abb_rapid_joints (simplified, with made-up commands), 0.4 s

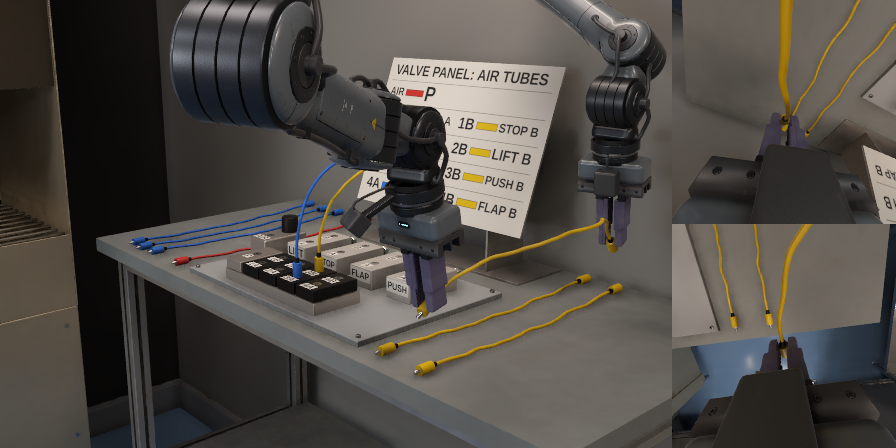R joints -13 30 -72 111 21 -66 6, 121 -38 124, 13 15 -98, 75 -66 0, 13. L joints 48 39 -89 87 -60 -37 11, 400 245 130, 7 12 -99, -88 48 -1, 13. Torso joints 743. Base. Camera 116 -1017 472, -11 96 -25, 99 11 -1
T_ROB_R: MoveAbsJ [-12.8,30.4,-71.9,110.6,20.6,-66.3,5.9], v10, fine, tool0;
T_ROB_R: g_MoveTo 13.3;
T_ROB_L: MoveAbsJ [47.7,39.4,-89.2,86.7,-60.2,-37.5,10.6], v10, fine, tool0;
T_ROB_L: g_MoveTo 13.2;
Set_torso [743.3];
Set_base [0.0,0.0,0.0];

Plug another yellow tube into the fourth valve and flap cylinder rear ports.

T_ROB_R: MoveAbsJ [-12.6,38.1,-78.7,117.3,29.4,-54.7,2.6], v100, fine, tool0;
T_ROB_R: g_MoveTo 0.3;
T_ROB_L: MoveAbsJ [46.6,45.9,-83.4,95.2,-62.0,-23.9,18.8], v150, fine, tool0;
T_ROB_L: g_MoveTo 0.1;
Set_base [-0.1,0.2,0.0];
